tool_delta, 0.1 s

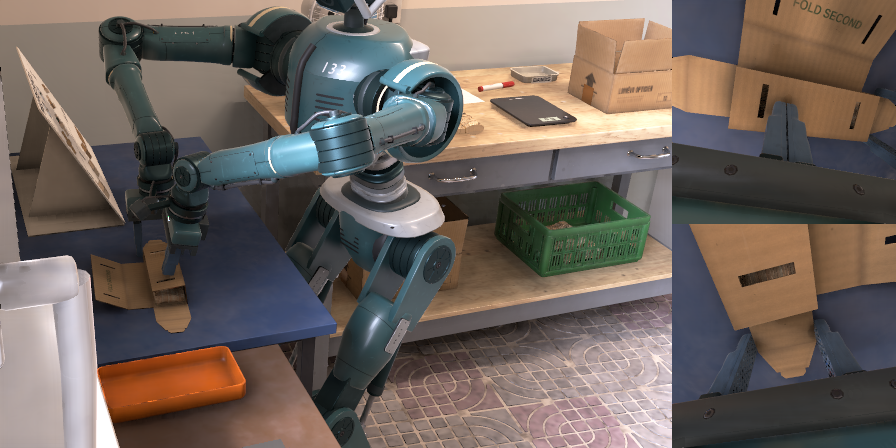R -295 876 1615, 0 100 0, -96 0 -28, 59. L -249 834 1471, -26 96 12, -27 -19 94, 0. Base. Camera 888, 3 44 90, 100 -6 0

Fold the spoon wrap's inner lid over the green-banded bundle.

R499499503500500499491 L495499504500499500505
